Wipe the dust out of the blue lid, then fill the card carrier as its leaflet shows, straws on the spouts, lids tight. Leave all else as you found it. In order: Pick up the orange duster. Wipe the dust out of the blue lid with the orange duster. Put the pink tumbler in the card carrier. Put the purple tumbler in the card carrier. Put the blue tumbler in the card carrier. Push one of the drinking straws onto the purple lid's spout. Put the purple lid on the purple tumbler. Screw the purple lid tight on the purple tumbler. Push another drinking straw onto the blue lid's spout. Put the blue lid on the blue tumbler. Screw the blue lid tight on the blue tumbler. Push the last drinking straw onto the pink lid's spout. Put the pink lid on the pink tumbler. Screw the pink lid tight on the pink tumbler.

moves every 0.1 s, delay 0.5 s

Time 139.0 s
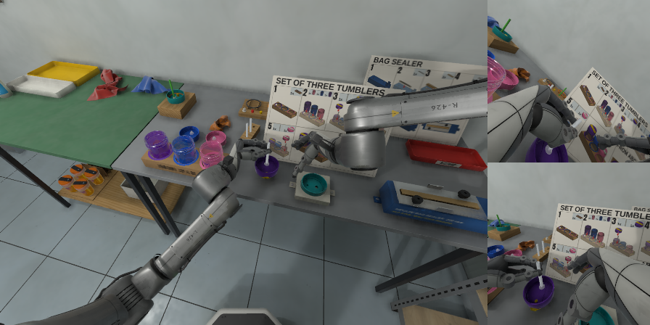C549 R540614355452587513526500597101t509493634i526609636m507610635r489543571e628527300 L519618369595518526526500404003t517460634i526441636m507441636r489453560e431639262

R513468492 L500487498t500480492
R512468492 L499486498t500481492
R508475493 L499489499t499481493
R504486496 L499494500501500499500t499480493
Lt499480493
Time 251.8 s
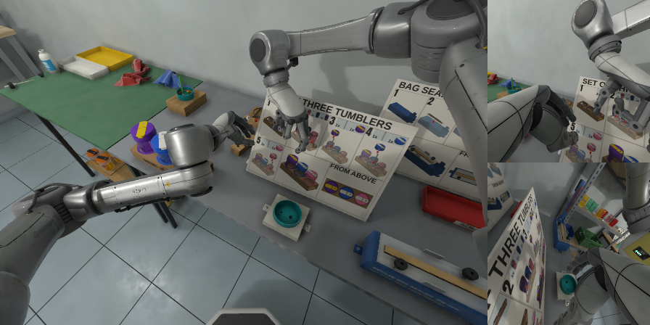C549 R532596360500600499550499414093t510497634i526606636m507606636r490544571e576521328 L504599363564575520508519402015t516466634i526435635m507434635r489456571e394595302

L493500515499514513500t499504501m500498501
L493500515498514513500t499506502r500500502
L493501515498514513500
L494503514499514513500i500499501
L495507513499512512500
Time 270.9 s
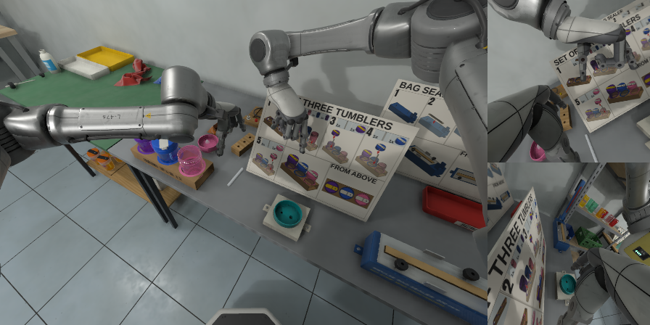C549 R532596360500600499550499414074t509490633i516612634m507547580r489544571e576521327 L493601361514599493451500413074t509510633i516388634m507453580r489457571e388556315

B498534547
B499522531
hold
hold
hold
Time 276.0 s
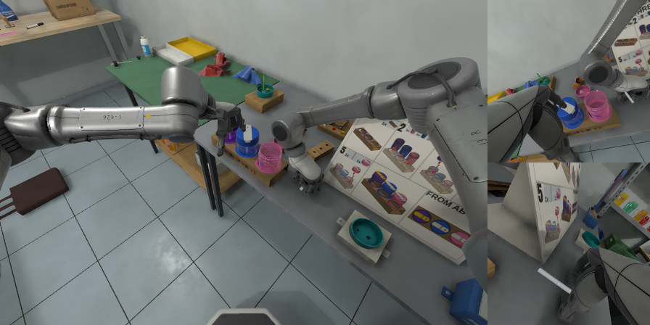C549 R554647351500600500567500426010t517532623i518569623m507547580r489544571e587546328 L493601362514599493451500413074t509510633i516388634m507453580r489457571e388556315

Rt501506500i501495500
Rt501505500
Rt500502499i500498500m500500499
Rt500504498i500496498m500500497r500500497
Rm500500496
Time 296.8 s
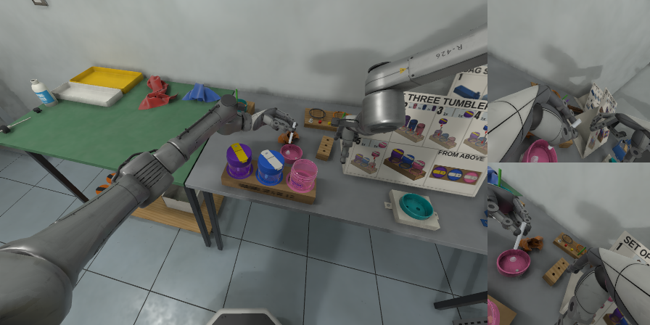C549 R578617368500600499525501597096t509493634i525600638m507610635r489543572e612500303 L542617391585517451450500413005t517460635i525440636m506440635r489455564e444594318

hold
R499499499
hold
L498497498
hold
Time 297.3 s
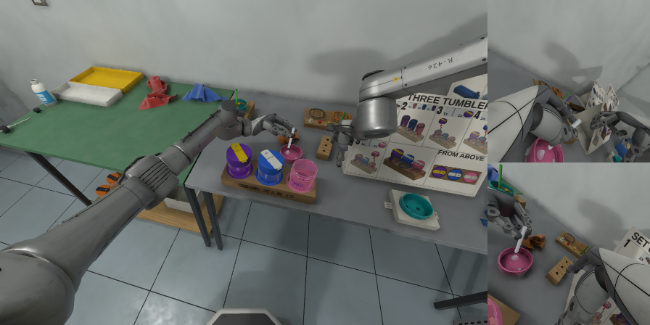C549 R577619369500600500525500597096t509493634i525600638m507610635r489543572e614504304 L542619391585517451450500413005t517460635i525440636m506440635r489455564e445594318

hold
hold
L499500498
L499502498501500499500t500493498m500502499
L498505498502500498500
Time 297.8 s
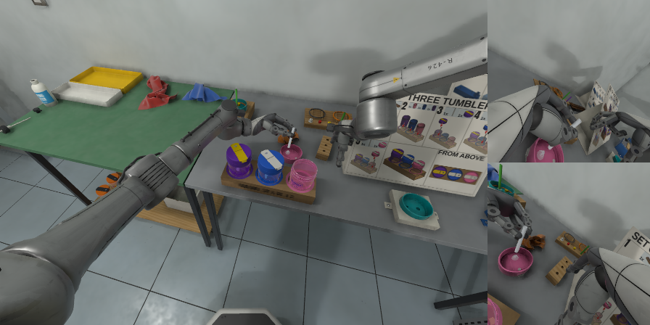C549 R577619369500600500525500597096t509493634i525600638m507610635r489543572e613504304 L542619391585517451450500413005t517460635i525440636m506440635r489455564e445594318

L498507497502500498500t500493498
L498506497t500493498m500503499
L499504497501500499500t500493498
Lt500493498
Lt500494498
Lt500494498
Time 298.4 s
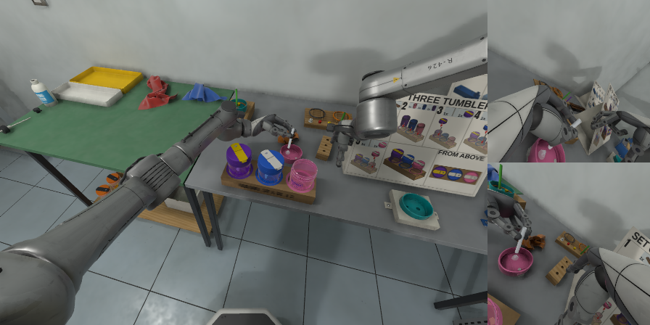C549 R577619369500600500525500597096t509493634i525600638m507610635r489543572e613504304 L542621391586517451450502413005t517460635i525439636m507439635r489455564e447595317

Lt500494498
Lt500493498
Lt500493498
Lt500493498
Lt500493498
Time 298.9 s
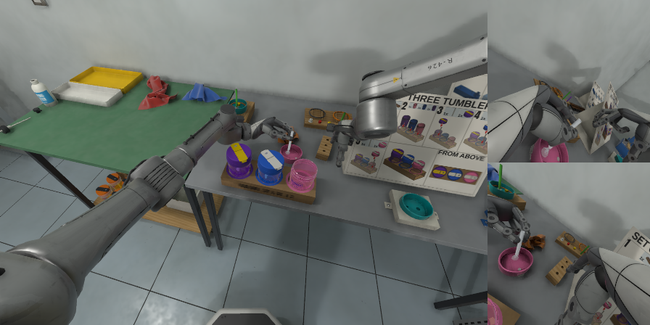C549 R577619369500600500525500597096t509493634i525600638m507610635r489543572e613504304 L542623391586516451450503413005t517460635i525439636m507439636r489455564e448595317

L498498497t500493498
Lt500493498
Lt500493498
L498498498t500493498
Lt500493498
Lt499493498
Lt499494498
L499499497t499493498
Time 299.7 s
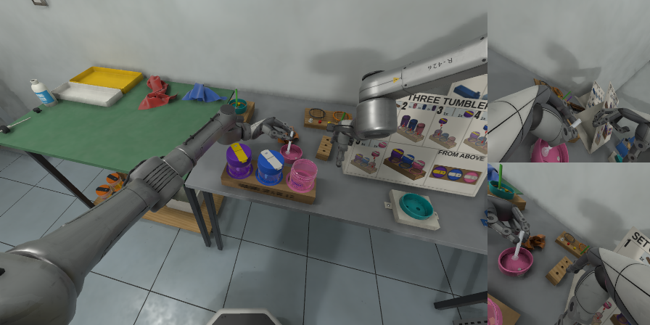C549 R577619369500600500525500597096t509493634i525600638m507610635r489543572e613504304 L542623390586516451450503413005t517460635i525439636m507439635r489455564e448595317

L499500497t499493498
L498502497t499493498
L498502498t499493498
Lt499493498
L499500497t499494498
Lt499494498
Lt499494498
L499499498t499494498
Lt499494498
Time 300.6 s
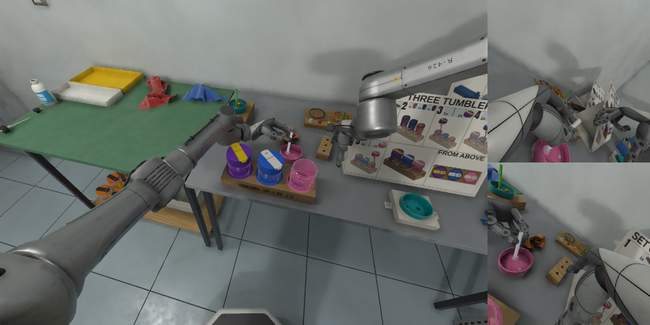C549 R577619369500600500525500597096t509493634i525600638m507610635r489543572e613504304 L542624390586516452450503413005t517460635i525439636m507439635r489455564e449595317

Lt499494498
L499497497t499494499
L498496497t499493499
L498495498t499493498
L498495498t499493498
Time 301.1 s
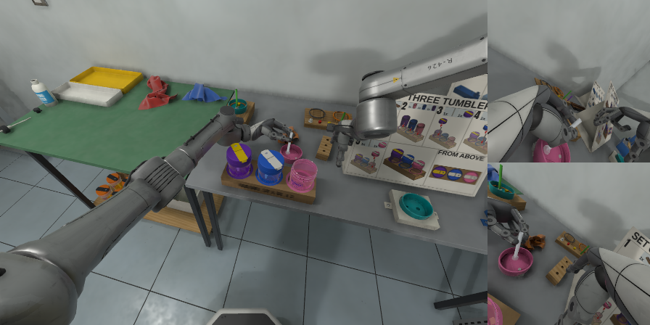C549 R577619369500600500525500597096t509493634i525600638m507610635r489543572e613504304 L542624391586516452450503413005t517460635i525439636m507439635r489455564e449595317

L499496498t499493498
Lt499494498
Lt499493498
Lt499493498
Lt499493498
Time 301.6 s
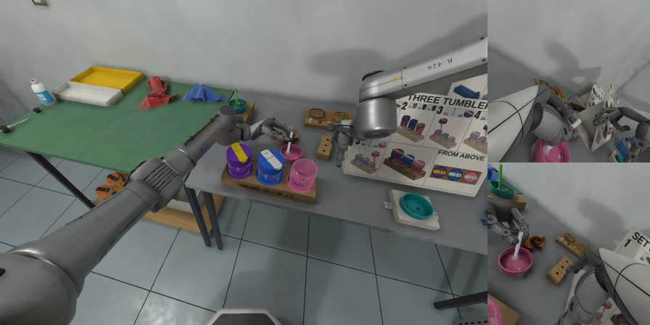C549 R577619369500600500525500597096t509493634i525600638m507610635r489543572e613504304 L542624390586516451450503413005t517460635i525440636m507439635r489455564e448596316

Lt499493498
Lt499493498
Lt499493498
L499499498t499493498
Lt499493498
L499498498t499493498
Lt499493498
Lt499493498
Lt499493498
Lt499493498
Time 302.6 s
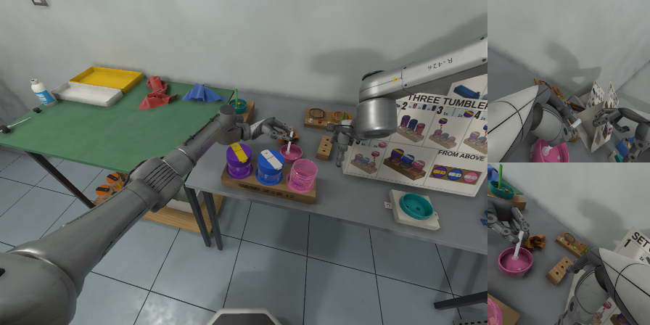C549 R577619369500600500525500597096t509493634i525600638m507610635r489543572e613504304 L542623390586516451450503413005t517460635i525440636m507439635r489455564e448596317

Lt499493498
L499499498t499493498
L499500498t499493498
L498501497t499493498
L498501497t499493498
L499501497t499493498
Lt499493498
Lt499493498
Lt499493498
Lt499493498
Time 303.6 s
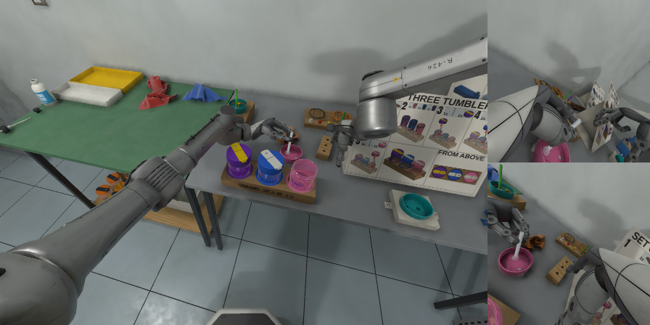C549 R577619369500600500525500597096t509493634i525600638m507610635r489543572e613504304 L542624390586516451450503413005t517460635i525440636m507439635r489455564e449595316

L498499498t499493498m500502499
L498500498t500485495i499507497m499506497
L498501498t501474490i498512495m499511495
L498503497t503466484i497516493m499515492r500500499
L498505497t502467484r500499498
L498507497t502467484i496517492m499516492r500499497
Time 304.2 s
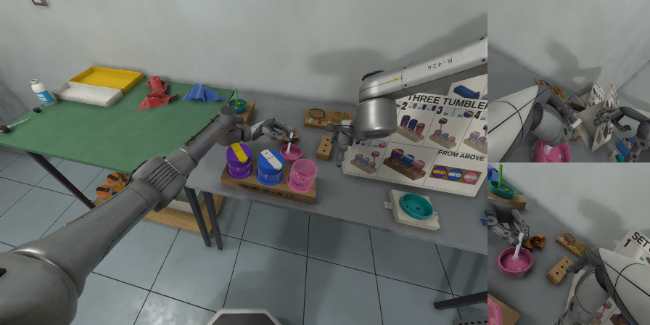C549 R577619369500600500525500597096t509493634i525600638m507610635r489543572e613504304 L542625391586516451450503413005t517460635i525440636m507439635r489455564e450595317

L498508497t502468485
L498509497t502468485
L498510497t502468484m496517491
Lt504467484i496517493m495516492
Lt504467484
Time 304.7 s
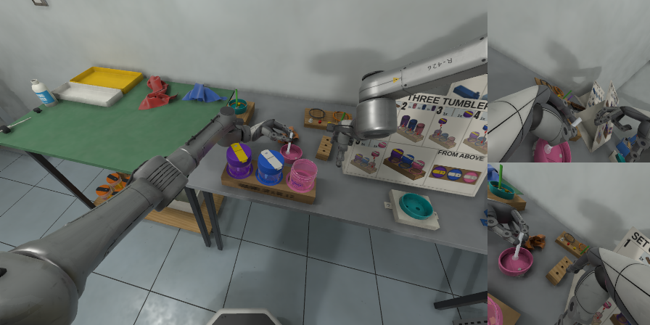C549 R577619369500600500525500597096t509493634i525600638m507610635r489543572e614504304 L542626391586516451450504413002t517458634i526440636m508440635r489454562e451595317

Lt504467484
Lt504468484m500517491
Lt504468484
L497506497t503472487i495516494m501515493
L497503497t503475489i495514494m500514493
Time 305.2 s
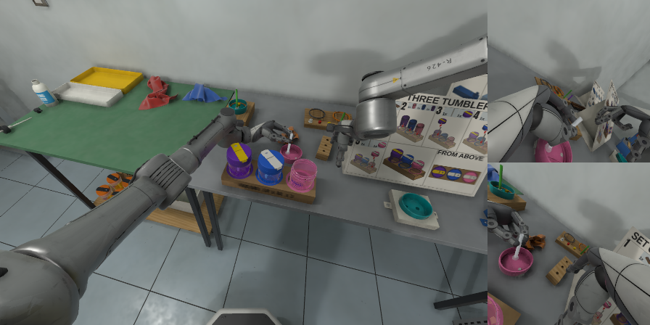C549 R577619369500600500525500597096t509493634i525600638m507610635r489543572e614504305 L542626391586515451450504413002t517457634i527439636m505439636r489454561e453594318

L497497498t502477490i496513495m500513494
L498490497t502478491m500512494
L498483497t502479491i498512495
L498478497t502479492i498511496m499511495e487497502
L498480497t502480492
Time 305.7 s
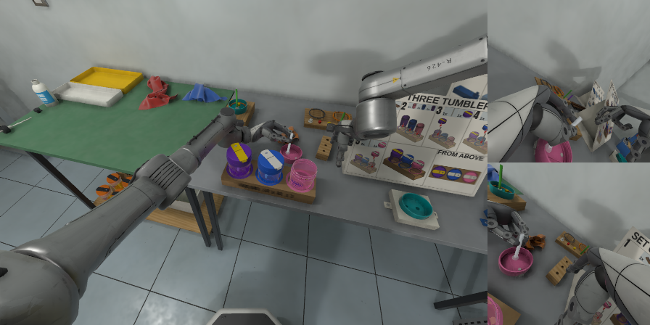C549 R577619369500600500525500597096t509493634i525600638m507610635r489543572e613504305 L542626391586516451450504413002t517457634i526439636m506439636r489454561e452594318

L499485497t502480492i497509497
L499492498t502480493
L499496498t502480493m498510495
Lt502481492
Lt502481492
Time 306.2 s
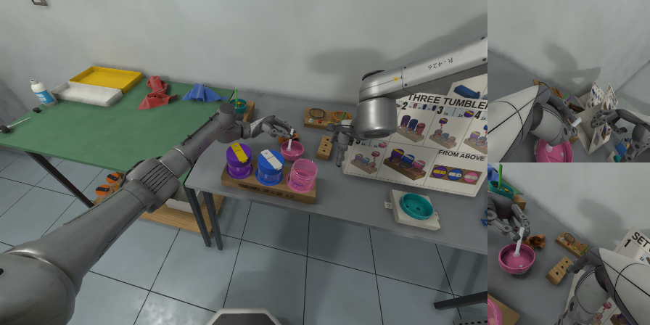C549 R577619369500600500525500597096t509493634i525600638m507610635r489543572e614504304 L542619390586516452450503413003t517458634i527440636m508439636r489454561e444596317

Lt502481492i499510496
Lt502481492
R499498499 L499498499t502481493
R501490498e506501495 L499492499t502481493i498509497
R503479497e515500487 L499483498t502481493
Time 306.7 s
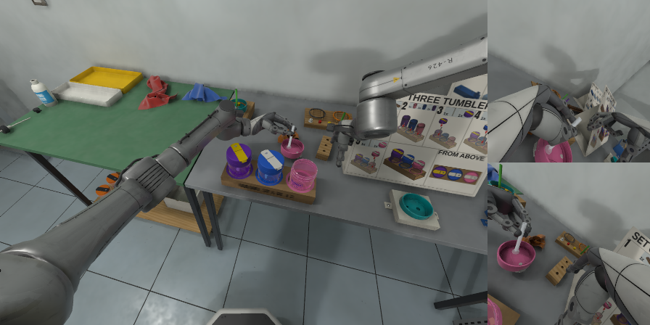C549 R577619369500600500525500597096t509493634i525600638m507610635r489543572e613504304 L542617390586516451450503413003t517458634i525439636m506440636r489454561e443596317

R505465495e525499476 L499472498500500501500t502480493
R507454493e530499469 L499463498t502480493
R508448493e524493468 L500459499499500501500t502480493
R507446494 L500458500t502481493
R504449495500500501500 L497462500498499500500t502481493
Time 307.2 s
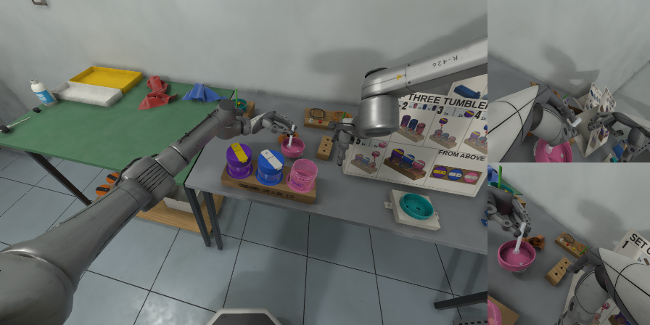C549 R578615368500600500526500597096t509493634i525600638m507610635r489543572e617503300 L542614390586516451450503413003t517458634i527439636m506440636r489454561e442595317

R500455496500501503500 L493465501497499498500t502481493
R491468500500504508500 L486476502494499495500t502481493
R482480504500507512500 L479485504491498493500t502481493
R475490506500509514500 L474493506489498491500t502481493m500509496
R471493507500510515500e492499512 L472495507489497490500t502481493e491508494
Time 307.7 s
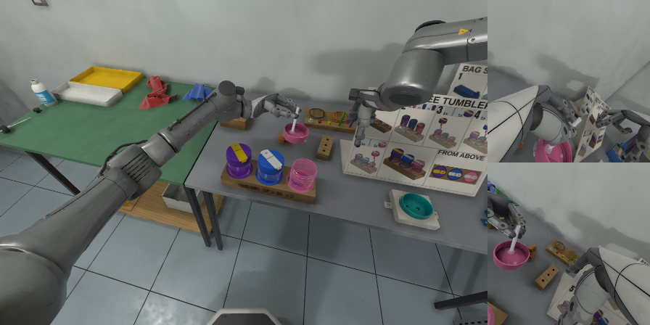C549 R582590366499600501526500597096t509493634i525600638m507610635r489543572e628498284 L542595391586517452451501413003t517458635i527439636m506439636r489454561e434588321

R470495507501510516500e491499513 L471496506489497489500t502481493e491508494
R470494506501510516500 L471495505488497489500t502480492e492510493
R471495505501510517500 L472495505488498490500t502480492e493510493
R472495506501510517500 L473496505489498490500t502480492e494509493
R471495506501510516500 L472496505489498489500t502481492
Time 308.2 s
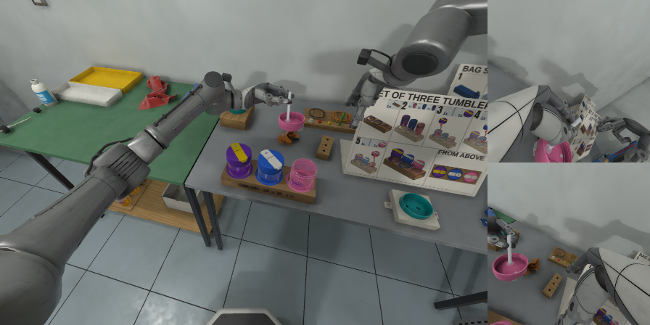C549 R574580368482598502535505593096t509493634i525600638m507610635r489543572e629497282 L533587393588501453453494412003t517458635i527439636m506439636r489454561e429588320

R471495506501509516500 L472495505488497489500t502481492
R470496505501509516500 L472495505488497490500t502481492m500510495
R470495506501510517500 L473496504489498490500t502481493
R470496505501510516500 L473495505489498489500t502481493
R470496505501510516500e487502515 L473496505488497490500t502481493
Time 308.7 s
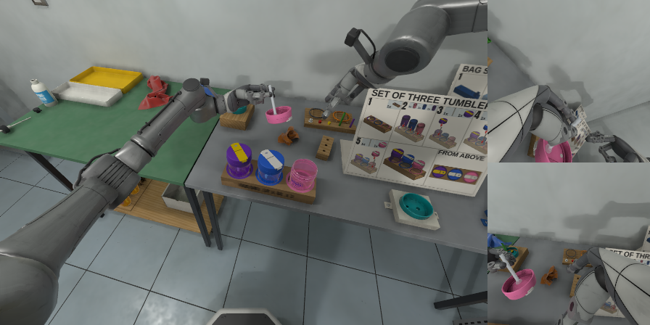C549 R556577373452587510550518585096t509493634i525600638m507610635r489543572e625498288 L517584398588473461456483412003t517458634i527439636m506439636r489454561e421595315

R470496506501510516500e486502516 L473495505488497490500t502480493
R470496506501510516500e487504516 L472495504489497490500t502480493
R470496505501510516500e487506517 L473494504489497489500t502480493
R470497505501510516500e486508518 L474495504489498489500t502480492e497510491
R470496505501510517500e486510519 L474494505489498490500t502480492e497509491
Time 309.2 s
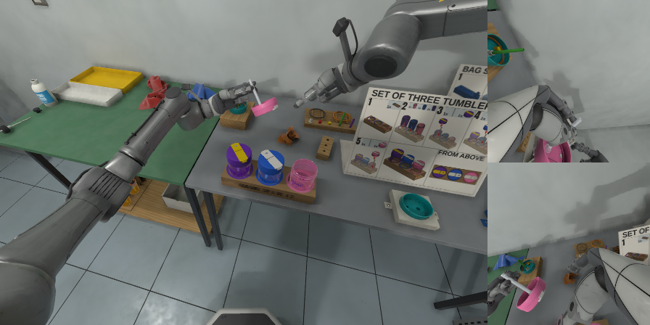C549 R540575377432570521557533575096t509493634i525600638m507610635r489543572e621499294 L503581401583450474456472415003t517458634i527439636m507439636r489454561e416599311

R470496505501510517500 L474495505488497490500t502480492
R470496505501510516500 L474494504488497490500t502481492i498509497e494507491
R469497505501510516500 L474495504488497490500t502481492e497509491
R469496505501510516500 L474494504489497489500t502481492
R469497505501510516500 L474494504489497489500t502481493
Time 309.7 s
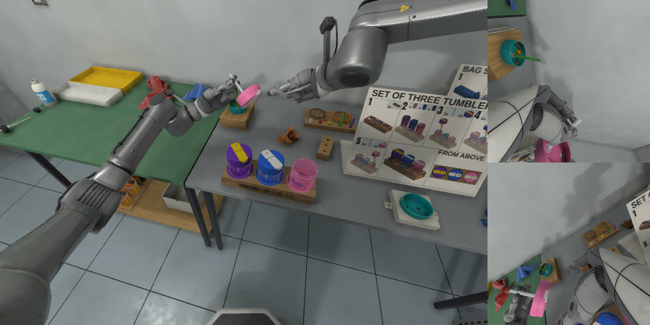C549 R524572381419547536558549565096t509493634i525600638m507610635r489543572e614502302 L489578405573432490454463420003t517458634i527439636m507439636r489454561e411604305

R469496506501510517500 L475494504489497490500t502481493e495506492
R469496506501510517500 L475494504489498490500t502481493e494504493
R470496506501510515500 L476494504489498490500t502480492i498508497e492501495
R470497507501509513500 L479495504491498492500t502480492e493500496
R471498511501506509500 L487496502494498494500t502480493e498502497
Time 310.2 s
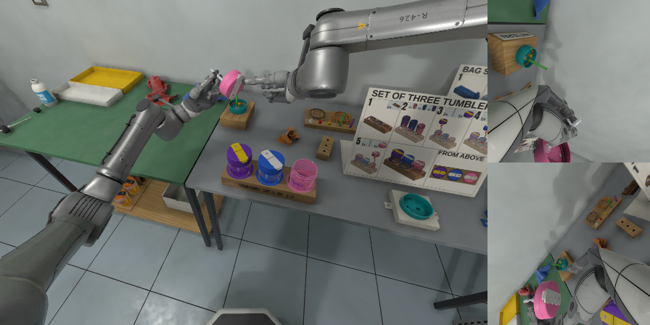C549 R507570385417522551552565556096t509493634i525600638m507610635r489543572e607511312 L475575409559420510450455426003t517458634i527439636m507439636r489454561e406608300

R474499515500503505500 L493497500497499497500t502480493e502503499
R481499513 Lt502480493e504502500
R488499509501501501500 Lt502480492
Lt502480492
R500499500500500500500 Lt502480492
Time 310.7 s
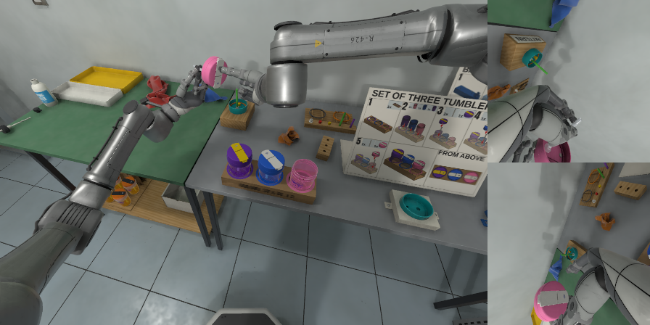C549 R492567391423502563542576550096t509493634i525600638m507610635r489543572e595522322 L463573413545415526446450432003t517458634i527439636m507439636r489454561e402609296

Lt502481492
L501498499t502481492
Lt502481492
Lt502481492
L501499499t502481493
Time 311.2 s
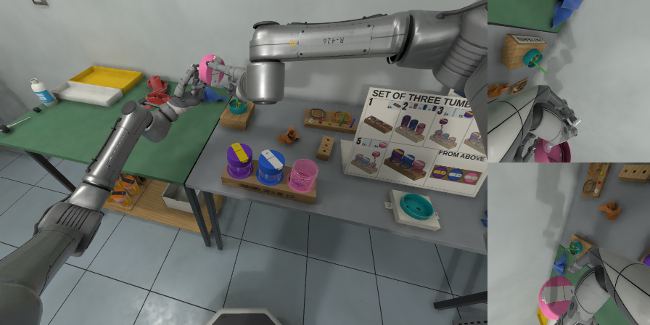C549 R486567395424500565542576549096t509493634i525600638m507610635r489543572e589524325 L462573413545415527446450433003t517458634i527439636m507439636r489454561e402609295

L503499499t502481493
Lt502480493
L502499499499500500500t502480492
Lt502480492
R501499498 L500498499t502480492
Lt502480492
R501500499 Lt502480492
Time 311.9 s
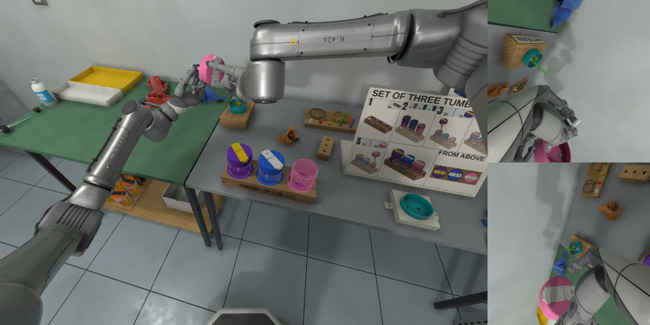C549 R486567395423500564542577549096t509493634i525600638m507610635r489543572e589523325 L463573413545415527446450433003t517458634i527439636m507439636r489454561e402609296

R498500502501500501500 Lt502480492
R495501504 Lt502480492
R491501507501501502500 Lt503480492
R489500508501501502500 Lt503480492
R489500508e485503505 Lt503480492
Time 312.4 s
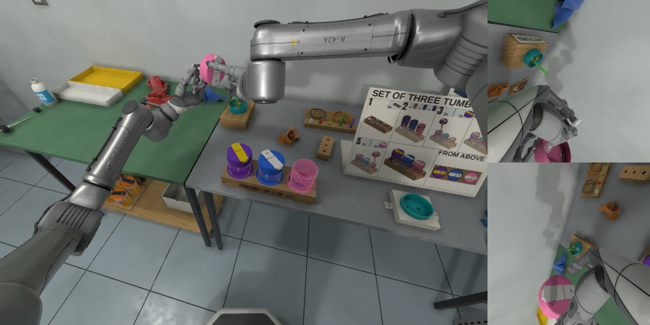C549 R486567395423500564542577549096t509493634i525600638m507610635r489543572e589523325 L463573413545415528446449433003t517458634i527439636m507439636r489454561e402609296

R491499507 Lt503480492
R494498505 Lt503480492
R497499503i500507498 Lt503480492
Ri500508498
R499499499i500509497
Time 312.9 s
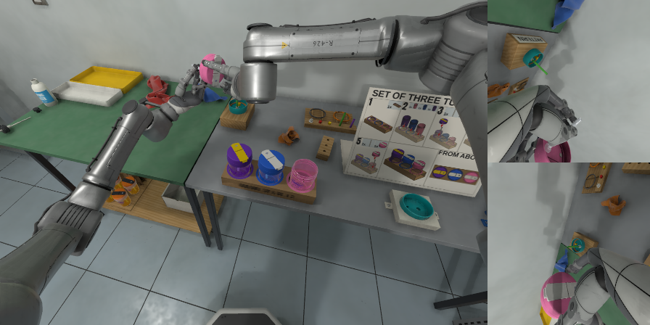C549 R481568400424498565540577550096t509493634i525600638m507610635r489543572e584526327 L463573413545415528446449433003t517458634i527439636m507439636r489454561e402609296

Ri500508497
Ri501508497
Rt500502500i500506498m500498500
Rt501505500i500501499m500495500
Rt501508500i500496499m500492500
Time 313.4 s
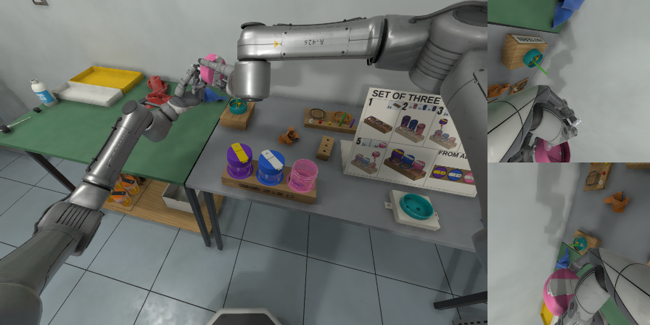C549 R479568402424498565540577550099t509493634i525606637m507610635r489543572e581526328 L463573413545415528446449433003t517458634i527439636m507439636r489454561e402609296

Rt502509500i501494499m500490500
Rt502510500i501495498m500489500
Rt501505500i500494499m500489500
Rt500501500i500492500m500500501
Rm500501500
Rt500505501i500499501m500498500
